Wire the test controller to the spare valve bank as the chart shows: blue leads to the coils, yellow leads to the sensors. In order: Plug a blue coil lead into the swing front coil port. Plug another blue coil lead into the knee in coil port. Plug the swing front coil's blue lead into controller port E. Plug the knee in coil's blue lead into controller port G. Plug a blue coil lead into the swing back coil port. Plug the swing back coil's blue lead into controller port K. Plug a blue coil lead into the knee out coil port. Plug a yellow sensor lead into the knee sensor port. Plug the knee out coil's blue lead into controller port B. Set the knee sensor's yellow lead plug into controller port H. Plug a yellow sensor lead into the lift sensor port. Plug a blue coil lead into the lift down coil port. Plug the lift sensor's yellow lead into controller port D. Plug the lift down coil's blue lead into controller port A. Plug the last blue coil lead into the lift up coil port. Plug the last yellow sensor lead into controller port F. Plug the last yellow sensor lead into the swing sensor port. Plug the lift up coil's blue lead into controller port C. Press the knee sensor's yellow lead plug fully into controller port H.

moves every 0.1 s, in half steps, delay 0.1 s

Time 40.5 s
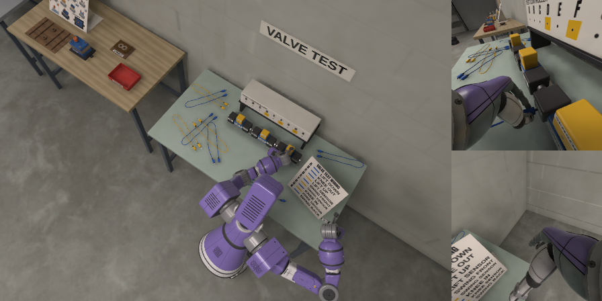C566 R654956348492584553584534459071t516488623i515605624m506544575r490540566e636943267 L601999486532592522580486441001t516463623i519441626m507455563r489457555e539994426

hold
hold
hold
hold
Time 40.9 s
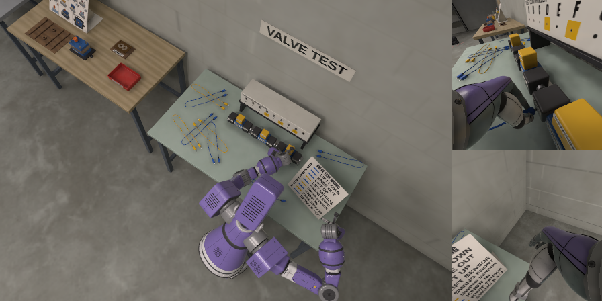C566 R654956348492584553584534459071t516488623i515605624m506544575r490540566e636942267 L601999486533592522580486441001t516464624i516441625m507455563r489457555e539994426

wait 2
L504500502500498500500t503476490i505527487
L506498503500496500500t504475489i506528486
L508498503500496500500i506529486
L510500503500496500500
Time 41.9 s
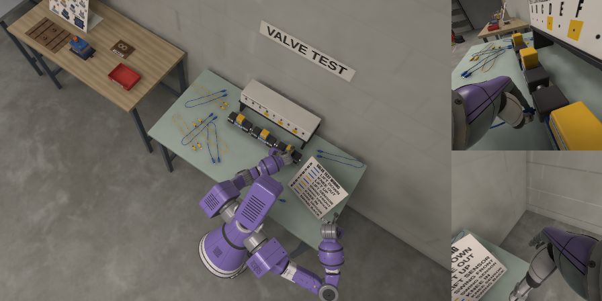C566 R654956348492584553584534459071t516488623i515605624m506544575r490540566e636943267 L602999486531592524583486446000t515463623i516441625m507455563r489457555e542992426

L513498509
hold
hold
L511498505
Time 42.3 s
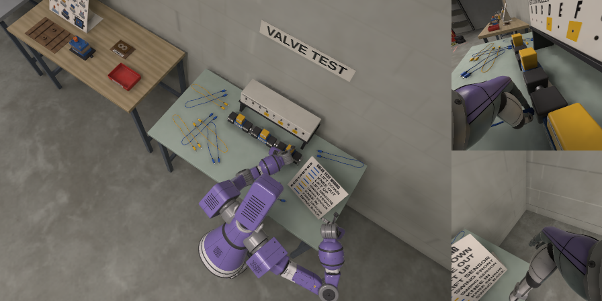C566 R654956348492584553584534459071t516488623i515605624m506544575r490540566e636943267 L602999487531592524583486446000t514463623i516440625m507455563r489457555e543992426

hold
hold
hold
hold
hold
hold
Lt507476490i506529486
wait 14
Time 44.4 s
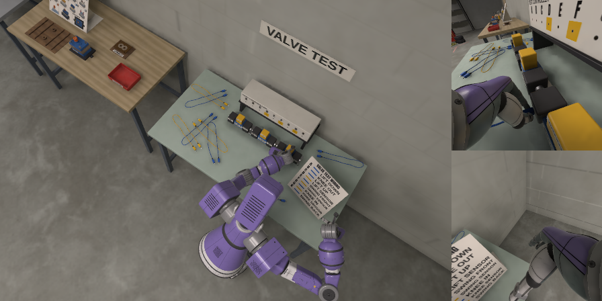C566 R654956348492584553584534459071t516488623i515605624m506544575r490540566e636943267 L603999487531592524583486446000t514463623i516441625m507455563r489457555e543992426

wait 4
Lt508476490
hold
hold
hold
L506498501
L504498500t506482493i504522490
L502498500t501494498i501508497
L500498500t499500500i499500500
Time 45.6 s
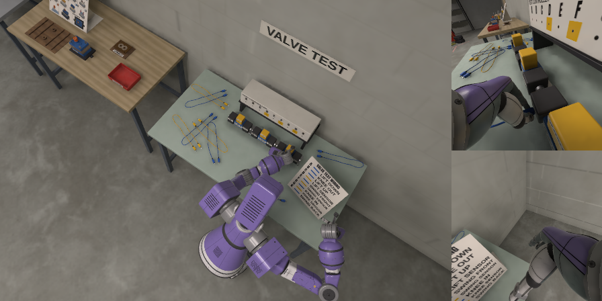C566 R654956348492584553584534459071t516488623i515605624m506544575r490540566e636943267 L602999487531592524583486446001t516463624i516441625m507455563r489457555e542992426

L500496500t499501500i498499500
L497492494t500502500i500499500
L490482483500502500500t500502500i500499500
L485474469500506500500t500506500i500496499m500500502r500501502e470516503
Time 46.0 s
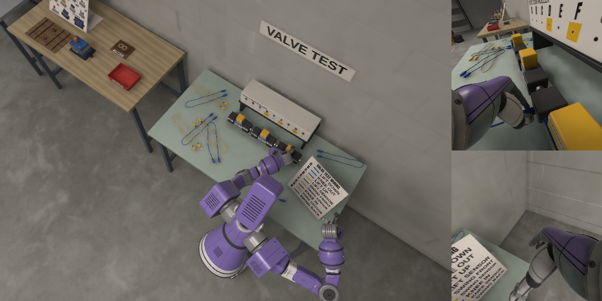C566 R654956348492584553584534459071t516488623i515605624m506544575r490540566e636942267 L602999486532592524582486445004t515465624i515437626m507455563r489457555e542993426

L478468446502518502500t500507500i500495499m500499504r500501505
L474468424504532504500i499496500m500501506r500501506
L476478410506542503500t500504500m500503506r501501505
L482488405506546501500m500501506r501501505
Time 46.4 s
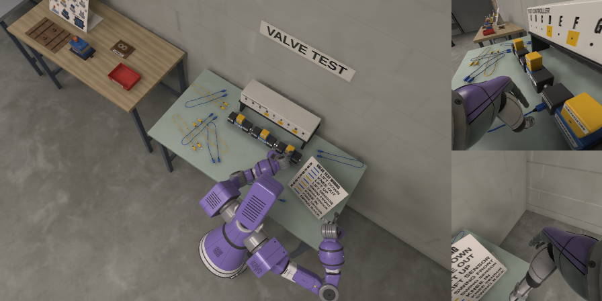C566 R654956348492584553584534459071t516488623i515605624m506544575r490540566e636942267 L598999475534592522575488435013t515472624i515432625m507455567r489458560e532999425

L484498405506548501500t500501501i500501500m500500505r501501504
L486504407506550501500r500501503e431520493
L486510409508552501500e431512497
L487512413508552499500e433508497
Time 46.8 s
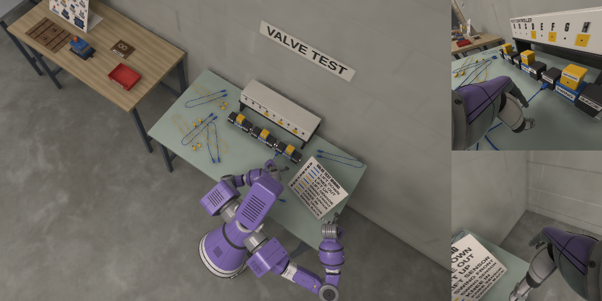C566 R654956348492584553584534459071t516488623i515605624m506544575r490540566e636942267 L595999455539591514548493413014t515474624i515432626m507456573r490459565e517999422

L489516415506550499500r500500501e435506497
L491522416506550499500m499500501e441502498
L497526430506542497500
L500530446504532498500m500500501
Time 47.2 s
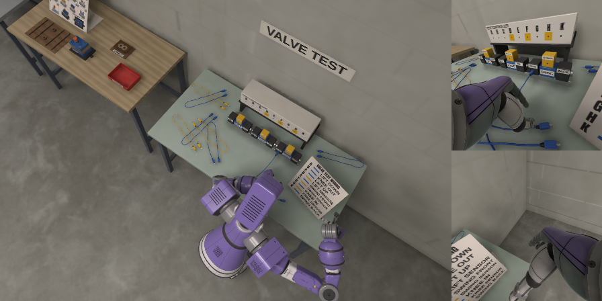C566 R654956348492584553584534459071t516488623i515605624m506544575r490540566e636942267 L593999437543590504514498401014t515473625i515432626m506456574r490460566e504999421

L503526468502520498500
L504522483500510498500
L503512494500504500500
hold
